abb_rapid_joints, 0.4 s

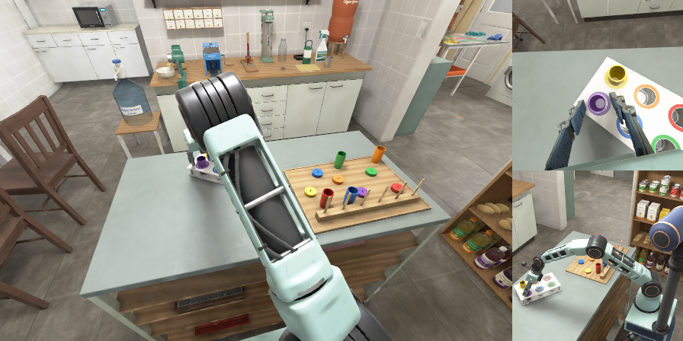R joints -23 47 -15 76 20 34 -14, 727 174 86, 41 11 -90, 26 -97 0, 56. Torso joints 380. Base. Camera 2 116 643, 72 -17 -67, -23 -97 0
MoveAbsJ [-23.2,47.4,-15.4,76.0,20.2,33.5,-14.3], vmax, fine, tool0;
g_MoveTo 55.8;
Set_torso [379.9];
Set_base [0.0,0.0,0.0];

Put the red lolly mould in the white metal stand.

MoveAbsJ [-22.0,41.4,-16.1,80.6,19.2,36.4,-15.1], vmax, fine, tool0;
Set_base [0.0,-0.1,0.0];
